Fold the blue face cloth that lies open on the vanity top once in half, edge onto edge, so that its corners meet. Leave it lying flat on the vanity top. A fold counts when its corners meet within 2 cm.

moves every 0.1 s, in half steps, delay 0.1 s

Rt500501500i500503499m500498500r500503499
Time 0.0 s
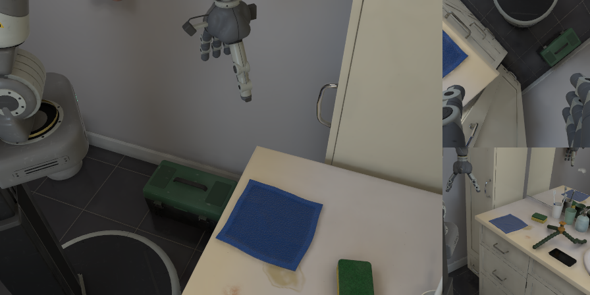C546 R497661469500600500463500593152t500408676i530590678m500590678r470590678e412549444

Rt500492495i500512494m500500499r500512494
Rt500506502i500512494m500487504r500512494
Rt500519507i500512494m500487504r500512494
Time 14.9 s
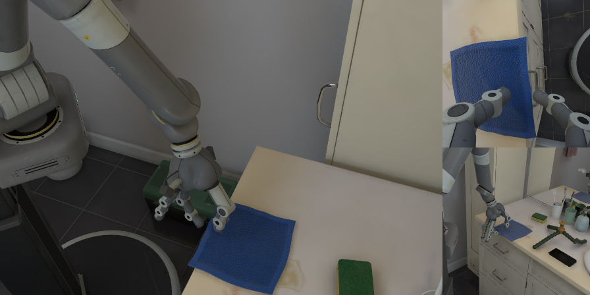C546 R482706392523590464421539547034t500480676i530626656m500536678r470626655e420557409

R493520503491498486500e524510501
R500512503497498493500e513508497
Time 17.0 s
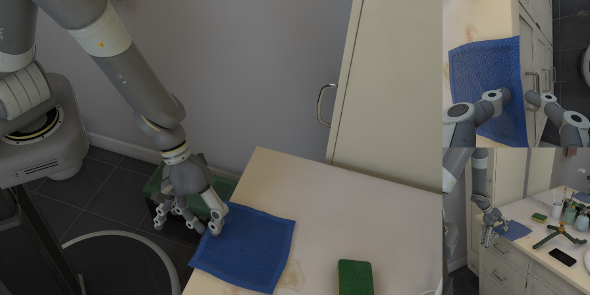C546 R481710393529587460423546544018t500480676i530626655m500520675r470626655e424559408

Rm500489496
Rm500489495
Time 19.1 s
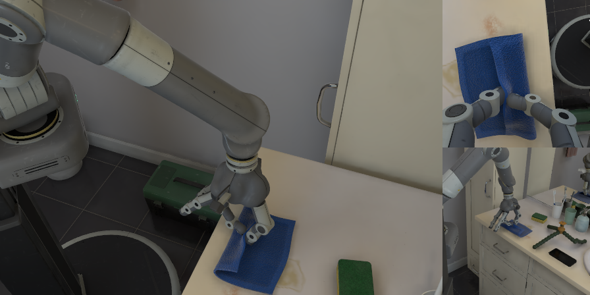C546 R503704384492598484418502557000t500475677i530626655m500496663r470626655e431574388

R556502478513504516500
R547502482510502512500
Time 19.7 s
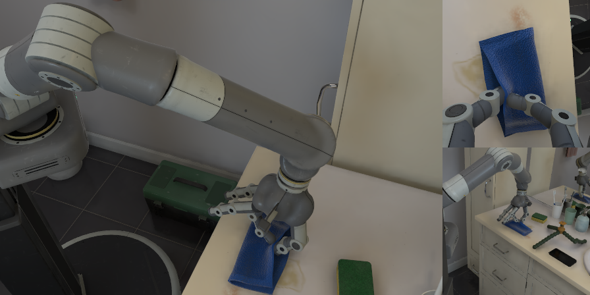C546 R514704379479598494421486559000t500475677i530626655m500496663r470626655e443587385

hold
hold
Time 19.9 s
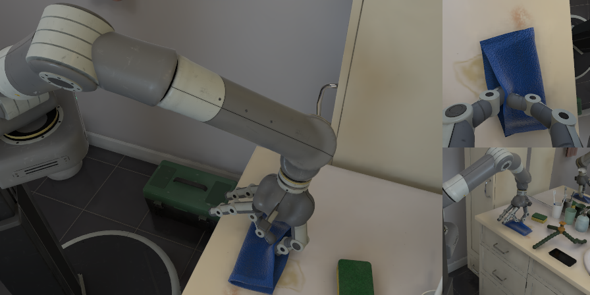C546 R514704379479598494421487559000t500475677i530626655m500496663r470626655e443587385

R502490499t500483499i500471518m500523510r500471518
R504476499t500465499i500437524m500571514r500437524
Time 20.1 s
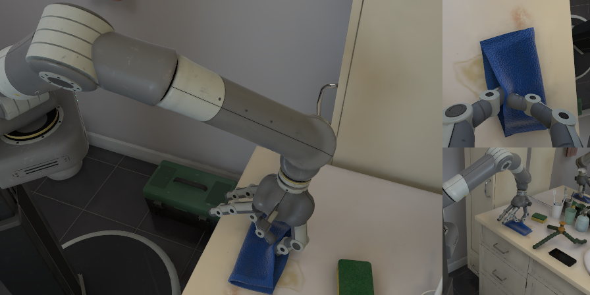C546 R514703379479598494420487559001t500473677i530622659m500497664r470622659e443587385

R503458500497500497500t500451496i500449519m500583511r500449519
R500442500495498494500t500457498i500476507m500551506r500476507
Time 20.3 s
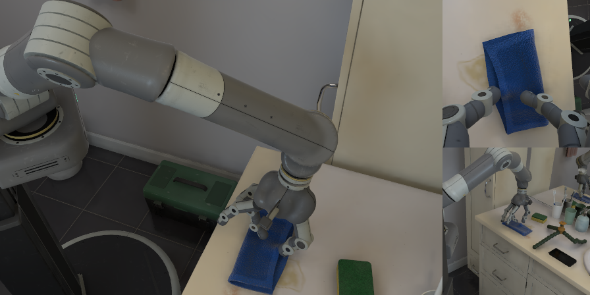C546 R515699379480598493420488559078t500449677i530577678m500550679r470577678e442584386

R496424501494498492500t500467499i500504500m500528499r500504500
R493412503494498489500t500472499i500514500m500519500r500514500
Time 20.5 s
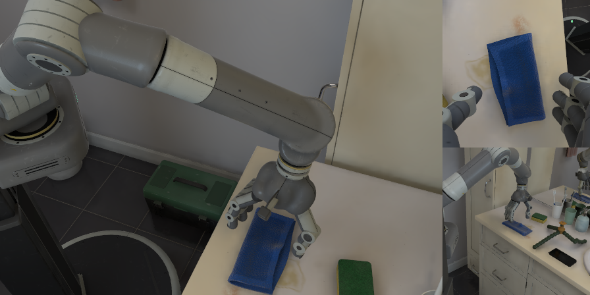C546 R515691379483598490419492559122t500425676i530576678m500571678r470576678e438579389

R489416506494498489500t500483501i500509501m500514501r500509501e449446523
R485428507492498491500i500505501r500505501e454452522
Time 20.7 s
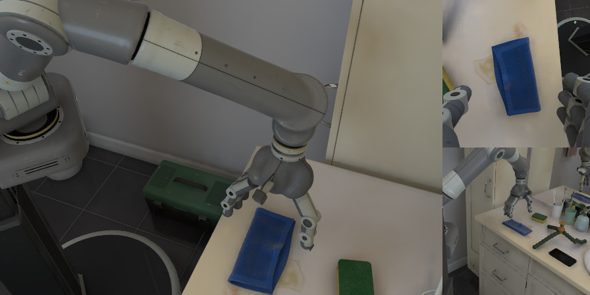C546 R514681380488599488419497558150t500411676i530585678m500584678r470585678e432572391

R488450504495498494500i500505500m500506500r500505500
R493470503496500495500t500498499
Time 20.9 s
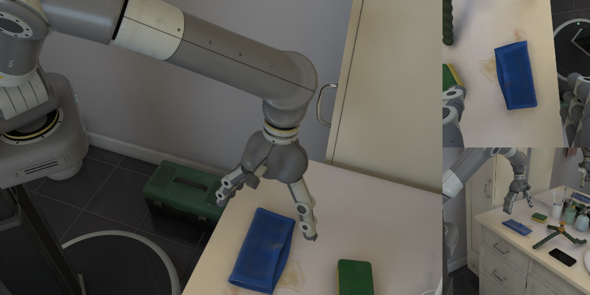C546 R512675380491599485418501557152t500408676i530587679m500587679r470587679e428568394

R496488501499500498500t500499499m500504499
hold
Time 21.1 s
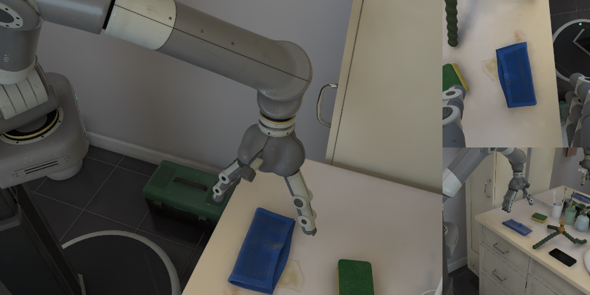C546 R512674380492598484418503557152t500408676i530590678m500590678r470590678e426567395

Rt500499500
hold
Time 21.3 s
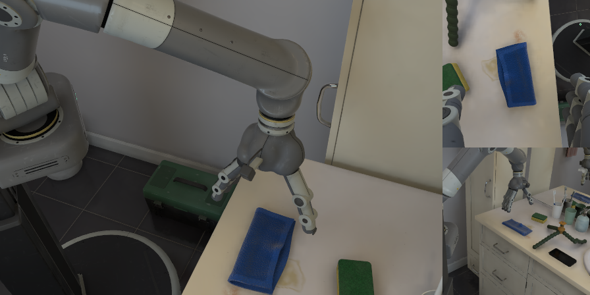C546 R512674380492598485418502557152t500408676i530590678m500590678r470590678e426567395

R498504501
R486524511
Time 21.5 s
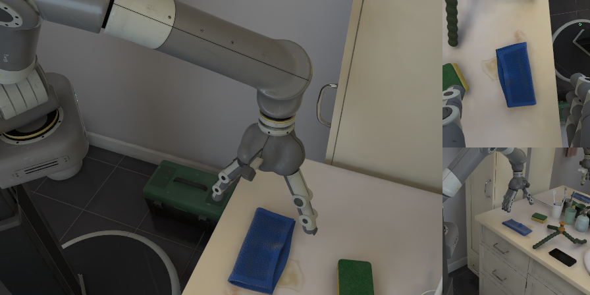C546 R511674380492598485418502557152t500407676i530590678m500590678r470590678e426567394

R469548522
R456568531
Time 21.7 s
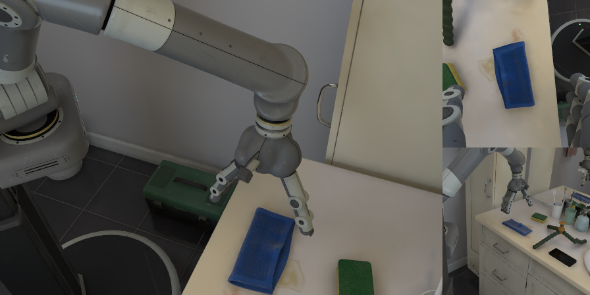C546 R508679383492598485418502557152t500407676i530590678m500590678r470590678e426567394

R450578533
R454580529
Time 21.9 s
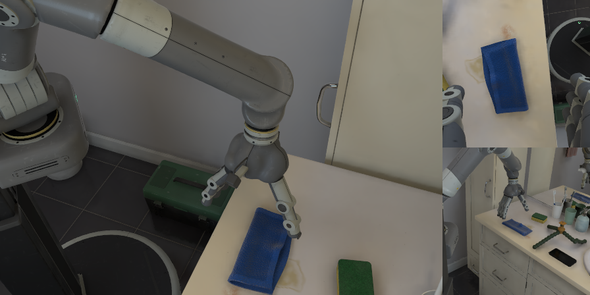C546 R503688387492598485418502557152t500407676i530590678m500590678r470590678e426566394

R462576523e509514485
R475566517
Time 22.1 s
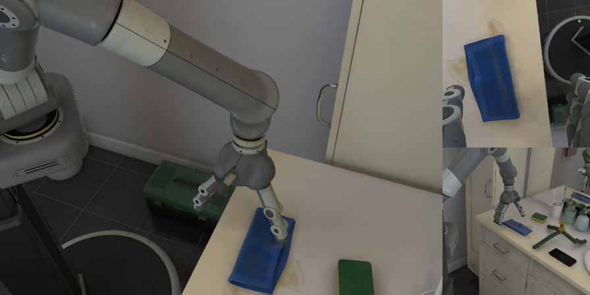C546 R498697389492598484418502558152t500407676i530590678m500590678r470590678e427568393

R489552509
R495538504
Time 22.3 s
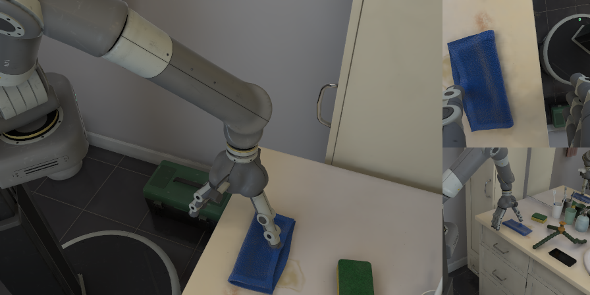C546 R497703390492598485418502558152t500407676i530590678m500590678r470590678e429570392

R498526501
R500516500
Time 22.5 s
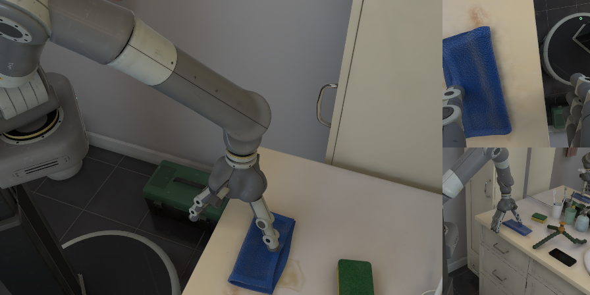C546 R497706391492598485418502557152t500407676i530590678m500590678r470590678e430571391

R500512500
hold
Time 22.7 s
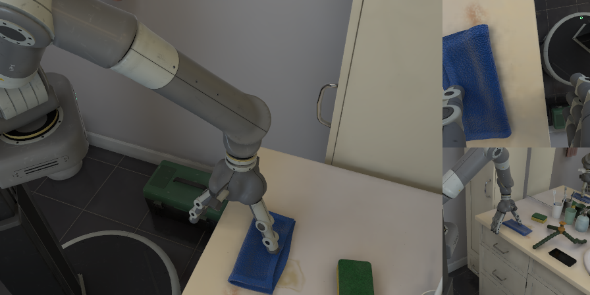C546 R497707391492598485418502558152t500407676i530590678m500590678r470590678e431572391

hold
hold
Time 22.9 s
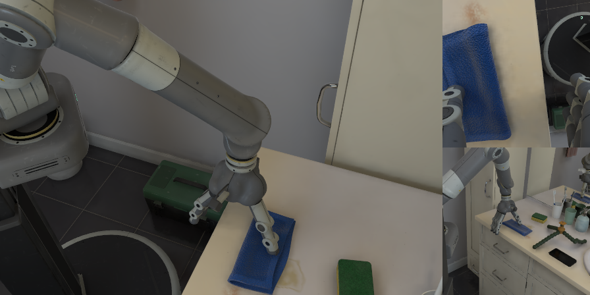C546 R497708391492598485418502557152t500407676i530590678m500590678r470590678e431572390

hold
R500492500
R500482500
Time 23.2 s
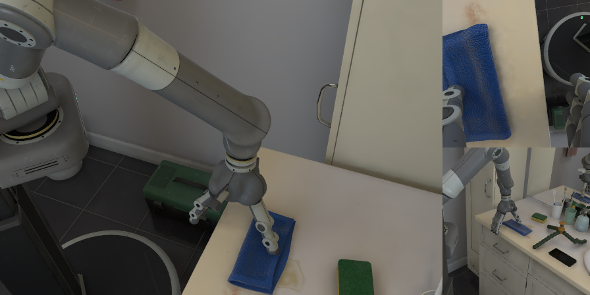C546 R497707391492598485418502557152t500407676i530590678m500590678r470590678e431572391

R500466500
R500450500
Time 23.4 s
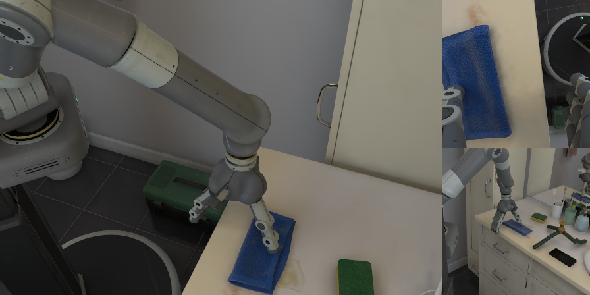C546 R497705390492598485418502557152t500407676i530590678m500590678r470590678e429570392

R497428500
R494412502e456462525
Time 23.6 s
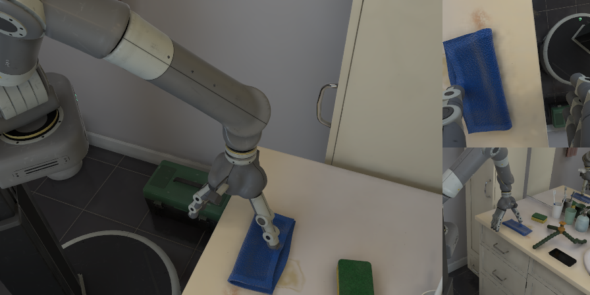C546 R497698390492598485418502557152t500407676i530590678m500590678r470590678e425566394

R491406505e451462529
R491414505e457466532
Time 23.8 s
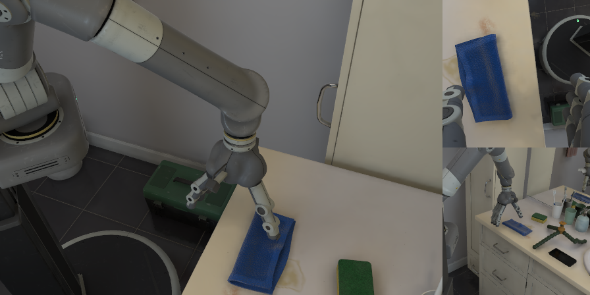C546 R496688391492599485418503557152t500407676i530590678m500590678r470590678e419562398

R493436503e470476527
R495462504e484486515
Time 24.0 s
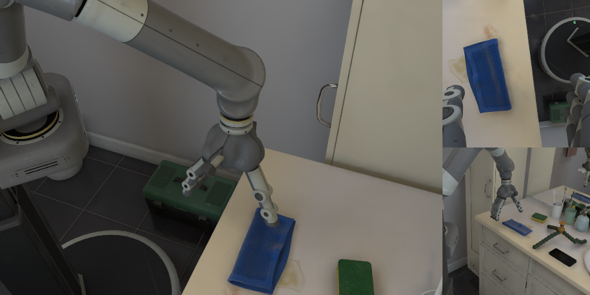C546 R495679391492599485418503557152t500407676i530590678m500590678r470590678e416559401

R497484500
R500496500
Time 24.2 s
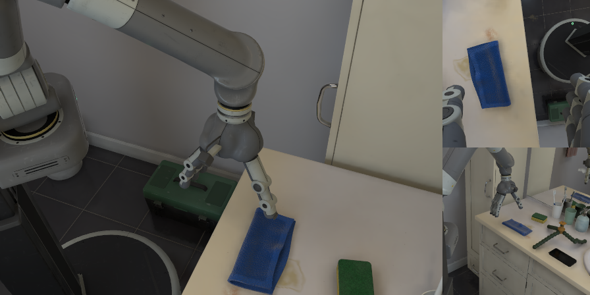C546 R495676391492598485418502557152t500407676i530590678m500590678r470590678e415558402

hold
hold
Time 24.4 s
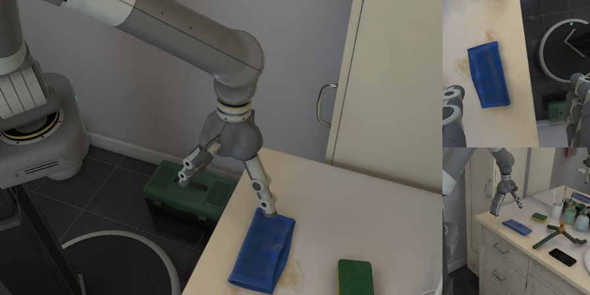C546 R495675391492599485418502557152t500407676i530590678m500590678r470590678e415558402

hold
hold
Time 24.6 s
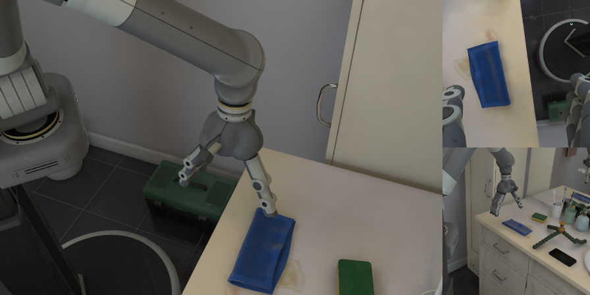C546 R495675391492598485418502557152t500407676i530590678m500590678r470590678e415558402

hold
hold
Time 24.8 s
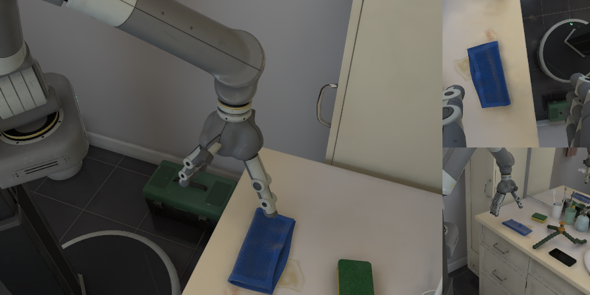C546 R495675391492598485418502557152t500407676i530590678m500590678r470590678e415558402

hold
hold
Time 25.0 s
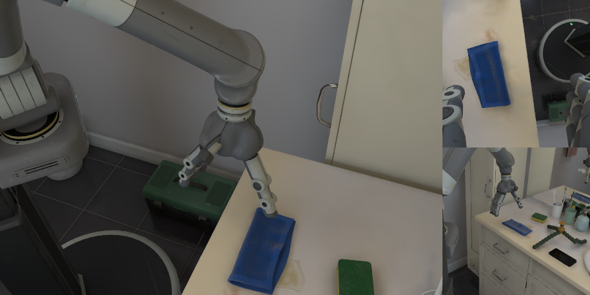C546 R495675391492598485418502557152t500407676i530590678m500590678r470590678e415558402

hold
hold
